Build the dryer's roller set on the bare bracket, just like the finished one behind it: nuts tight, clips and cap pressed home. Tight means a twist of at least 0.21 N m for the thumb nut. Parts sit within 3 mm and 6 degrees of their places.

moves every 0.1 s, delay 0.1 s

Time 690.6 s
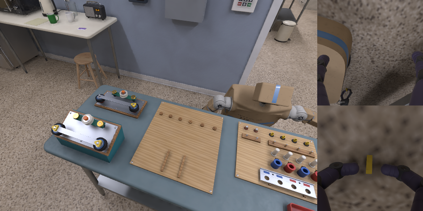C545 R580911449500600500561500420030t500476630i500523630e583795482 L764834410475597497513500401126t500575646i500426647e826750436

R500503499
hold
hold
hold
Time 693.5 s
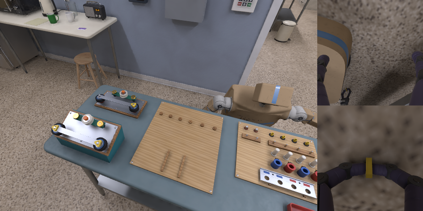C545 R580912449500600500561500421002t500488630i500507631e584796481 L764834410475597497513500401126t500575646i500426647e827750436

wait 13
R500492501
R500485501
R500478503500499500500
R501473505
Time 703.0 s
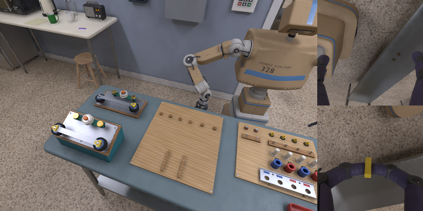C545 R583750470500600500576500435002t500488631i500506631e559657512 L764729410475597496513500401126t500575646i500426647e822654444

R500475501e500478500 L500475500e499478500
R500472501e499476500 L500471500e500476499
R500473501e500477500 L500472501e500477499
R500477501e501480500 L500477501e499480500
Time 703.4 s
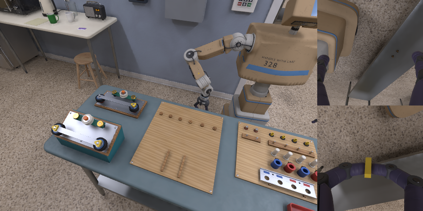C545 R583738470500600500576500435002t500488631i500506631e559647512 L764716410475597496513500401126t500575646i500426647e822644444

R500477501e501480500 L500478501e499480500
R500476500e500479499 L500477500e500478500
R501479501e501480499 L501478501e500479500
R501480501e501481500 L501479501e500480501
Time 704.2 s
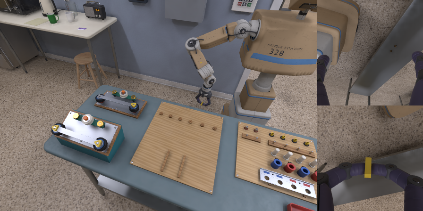C545 R583720470500600500576500435002t500488631i500506631e560628512 L764698410475597496513500401126t500575646i500426647e822625444

R500479501e501481500 L500480501e499481500
R500478501e501480499 L500478501e500479500
R501477500e500479499 L500477501e500478500
R501477501e500479499 L500477501e500479500
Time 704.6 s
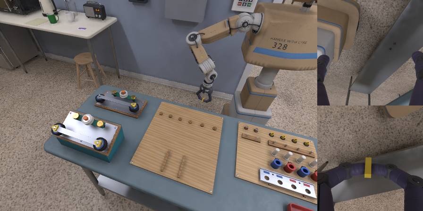C545 R583710470500600500576500435002t500488631i500506631e560619512 L764689410475597496513500401126t500575646i500426647e822615444

R500479501e501481500 L500479501e500481500
R500478501e500480500 L500478501e500480500
R500478501e500480499 L501478501e500479500
R500480501e501481499 L501479501e500480500
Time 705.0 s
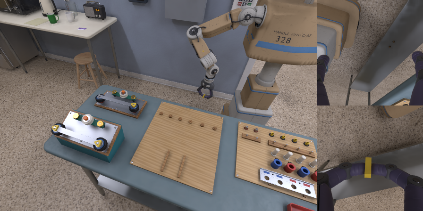C545 R583701470500600500576500435002t500488631i500506631e560610512 L764680410475597496513500401126t500575646i500426647e822606445

R500480501e501481500 L500479500e499480500
R500481501e501481500 L500481501e499481500
R500484501e501484499 L500485501e499483500
R500490501e501490499 L500490501e499489500
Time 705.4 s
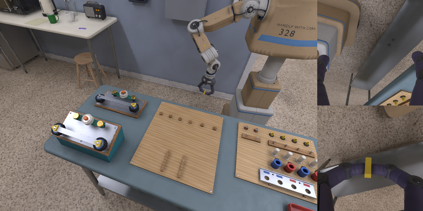C545 R583693470500600500576500435002t500488631i500506631e560602513 L764672410475597496513500401126t500575646i500426647e822598445

R500494501 L501494501
hold
hold
L500498501
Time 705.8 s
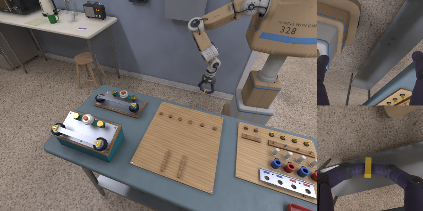C545 R583693470500600500576500435002t500488631i500506631e560600513 L764671410475597497513500401126t500575646i500426647e822597445

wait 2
R500494499
R499488497500499500500
R498481495
R498474492500499500500e494486489
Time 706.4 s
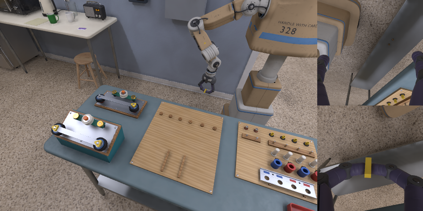C545 R583689469500600500577500436002t500488631i500506631e559598511 L764671410475597497513500401126t500575646i500426647e822597445

R499470489500498500500e493482484
R498468485500498500500e494484482
R499469482500498500500e496485479
R501471480501498500500e497481475
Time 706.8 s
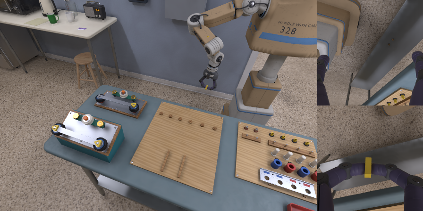C545 R582677463500600499578500438002t500488631i500506631e556591504 L764671410475597497513500401126t500575646i500426647e822597445

R504474477501498500500e498478470
R507475474500498500500e500477467
R507477474500498500500e502480469
R507479473500498500500
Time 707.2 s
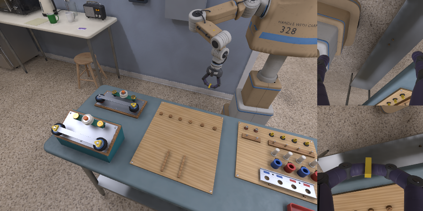C545 R584665451500600500580500440002t500488631i500506631e556581492 L764671410475597497513500401126t500575646i500426647e822597445

R507484478500498500500
R507490485
R504494491500499500500
hold
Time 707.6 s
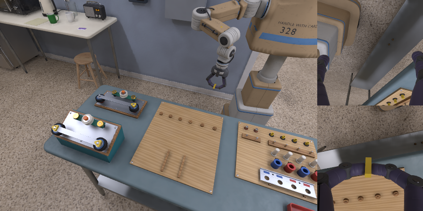C545 R586660443500600500581500442002t500488631i500506631e558578484 L764671410475597497513500401126t500575646i500426647e822597445

hold
hold
B500498500
B500494501
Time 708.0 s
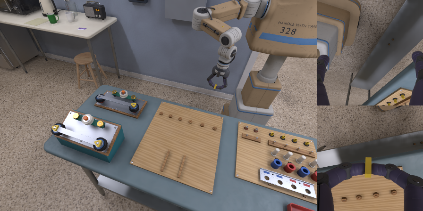C545 R586660443500600500582500442002t500488631i500506631e558578484 L764671410475597497513500401126t500575646i500426647e821597445

B500488503
B500481504
B500474505
B499469506
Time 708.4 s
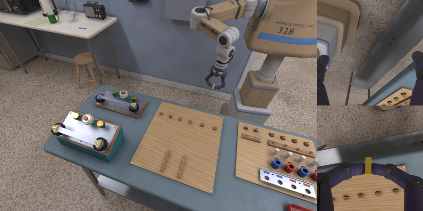C545 R581660443499600500582501443002t500488631i500506631e550578484 L759671412475597496514500401126t500575646i500426647e814597448

B499463507
B500457509
B500453510
R499499500 B499448510
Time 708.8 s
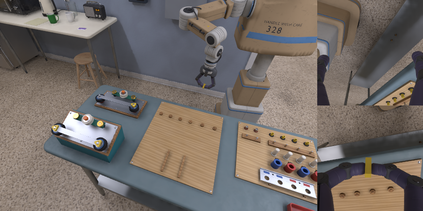C545 R566660444499600500584500445002t500488631i500506631e533578484 L744671417475597496517500401126t500575646i500426647e798597455

B499445510
B500441512
B500437513
B499435513
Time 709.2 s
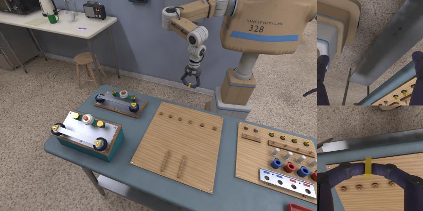C545 R543660445500600500585500448002t500488631i500506631e509578483 L722671424475597495520500402126t500575646i500426647e774597464

B499431513
B500431513
B500431514
B499428515
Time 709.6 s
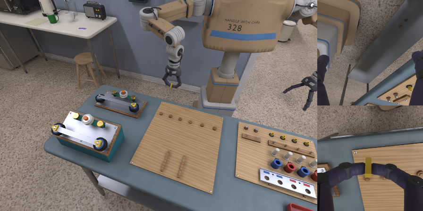C545 R516660445500600500587500451002t500488631i500506631e480578482 L696671431475597494524500403126t500575646i500426647e746597474

B499429514
B500431513
B500431514
B499434513
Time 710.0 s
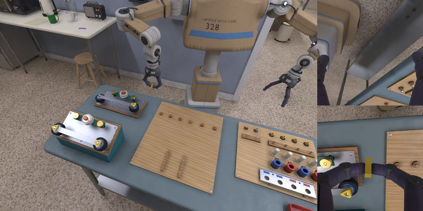C545 R487660444500600500589500455002t500488631i500506631e450578479 L668671438476597493528500404126t500575646i500426647e716597482

B499436512
B500437512
B500443512
B499445511
